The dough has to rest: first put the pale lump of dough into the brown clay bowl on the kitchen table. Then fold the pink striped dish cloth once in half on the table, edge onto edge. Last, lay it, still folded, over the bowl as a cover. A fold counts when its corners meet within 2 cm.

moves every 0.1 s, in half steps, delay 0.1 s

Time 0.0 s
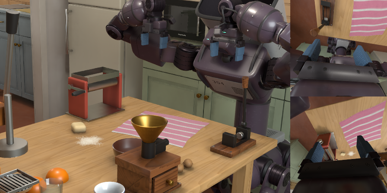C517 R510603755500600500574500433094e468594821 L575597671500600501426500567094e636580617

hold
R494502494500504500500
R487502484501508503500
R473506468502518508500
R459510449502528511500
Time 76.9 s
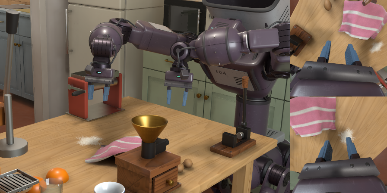C517 R458631645492597476401495513042e472586741 L529632637492597476401495513042e614570626

hold
L500498500
R502498501
R502500501 L500498500
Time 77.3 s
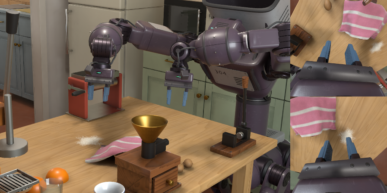C517 R458631645492597476401495513042e472586741 L529633637492597476401495513042e614570626

L500500500
hold
hold
hold
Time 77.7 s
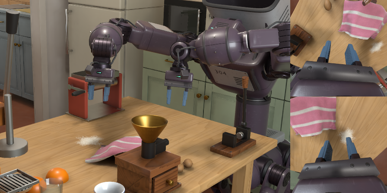C517 R458631645492597476401495512042e472586741 L529632637492597476401495513042e614570626

L501510498503500499500
L505524496507500497500
L512544493511500495500
R499500497 L514562493512498493500
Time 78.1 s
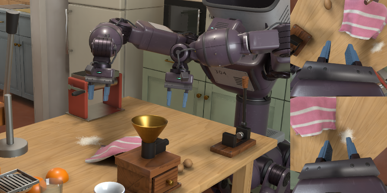C517 R458631645492597476401495513042e472586741 L529635636493597478401495513042e614571625

L518580491516498491500e500538486
L519588489518500491500e497542486
L519588489518500491500e497546486
L518586491516500491500e494548487
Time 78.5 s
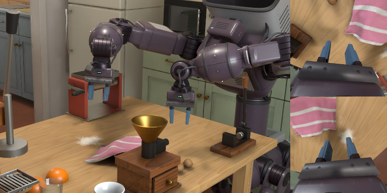C517 R458631645492597476401495513042e472586741 L533651634499599489401500511042e614579622

L513578492512500493500e492544490
L508566496508500496500e490538493
L502550497504500498500e489528498
L500538500e491520499
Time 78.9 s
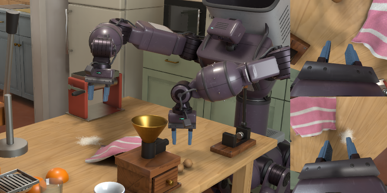C517 R458631644492597476401495513042e472586741 L535667633505600499401505512042e612589620

L497528501
L497518501
hold
L500500500
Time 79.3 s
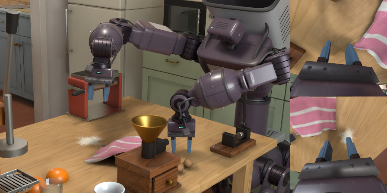C517 R458631644492597477401495512042e472586741 L535674633505600499401505512042e611592619

hold
hold
R500502500
hold
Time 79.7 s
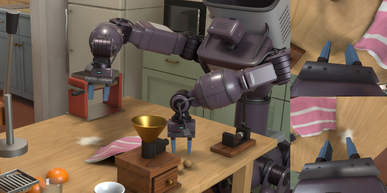C517 R458631645492597476401495513042e472586741 L535674633505600499401505512042e610592619

L500500500
L498504499
L495508497
L492510497
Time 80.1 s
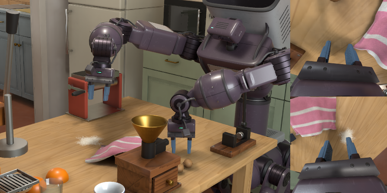C517 R458631645492597476401495513042e472586741 L535674633505600499401505512042e610593619

L488508499
L486504500
L483502501
L482500502
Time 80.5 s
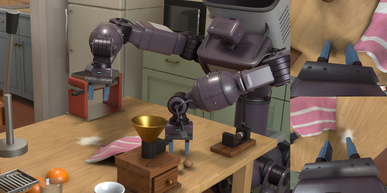C517 R458631645492597476401495513042e472586741 L533676632505600499401505511042e608594620

L482500502
L483500501
L487500501
L494500501
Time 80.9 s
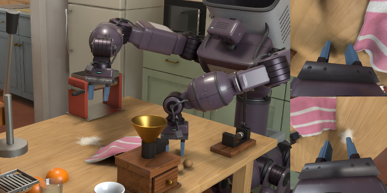C517 R458631645492597476401495513042e472586741 L529676633505600499401505511042e605595621

L504500501
L516498498
L521496497
L524492497
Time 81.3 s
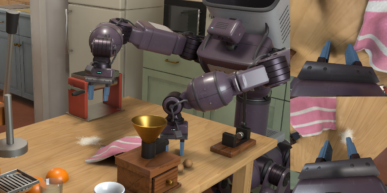C517 R458631645492597476401495513042e472586741 L529676633505600499401505512042e605595621

L526482498e525480495
L523464498e527474496
L516456498e523474498
L511464498e517480499
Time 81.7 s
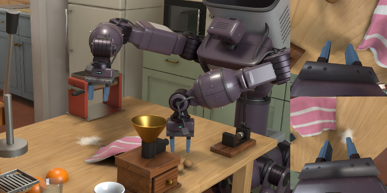C517 R458631645492597476401495513042e472586741 L534671632505600499401505512042e611591620

L507478497
L503490499
hold
hold
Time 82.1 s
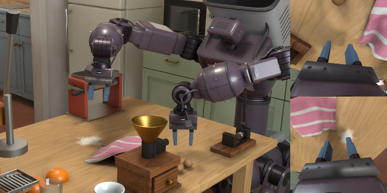C517 R458631645492597477401495513042e472586741 L536666632505600499401505512042e613588619

hold
hold
hold
L500504500
hold
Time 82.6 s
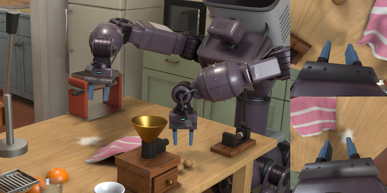C517 R458631645492597476401495513042e472586741 L536666632505600499401505512042e613588619

hold
hold
L501490503
L499478504
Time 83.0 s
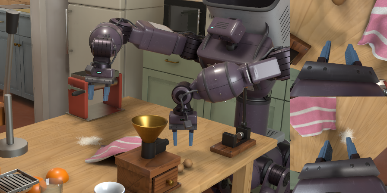C517 R458631645492597476401495513042e472586741 L536666632505600499401505512042e613589619

L500460507
L501446510
L502430518e510464507
L503420524e511456509
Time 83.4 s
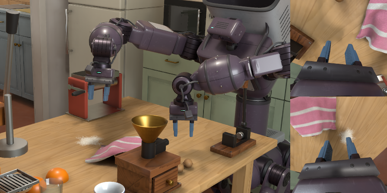C517 R458631645492597476401495513042e472586741 L536657634505600499401505512042e615585620

L502412533e509458511
L503414538e508458513
L503420538e508460513
L504434534503498499500e505470511
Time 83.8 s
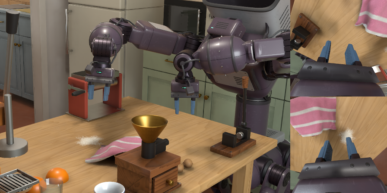C517 R458631645492597476401495513042e472586741 L537638641505600499401505512042e617576622

L502454523e503476509
L502470516500500500500e500484507
L502484508
hold
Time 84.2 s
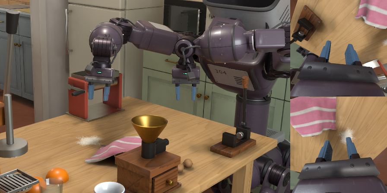C517 R458631645492597476401495513042e472586741 L538629646505600499401505511042e618570624

hold
hold
hold
hold
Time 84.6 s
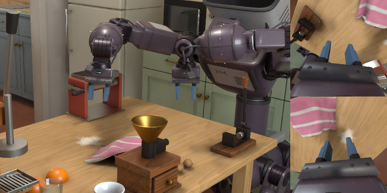C517 R458631645492597476401495513042e472586741 L538629646505600499401505511042e618570624

hold
hold
hold
hold
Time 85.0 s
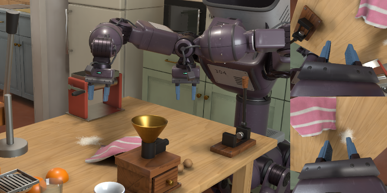C517 R458631645492597476401495513042e472586741 L538629645505600500401505511042e618570624

hold
hold
hold
hold
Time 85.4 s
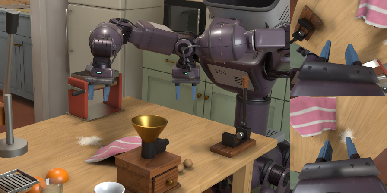C517 R458631645492597476401495513042e472586741 L538629645505600500401505511042e618570624

hold
hold
hold
hold
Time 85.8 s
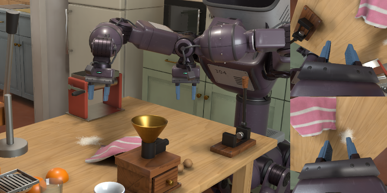C517 R458631645492597476401495513042e472586741 L538629646505600499401505511042e618570624

done
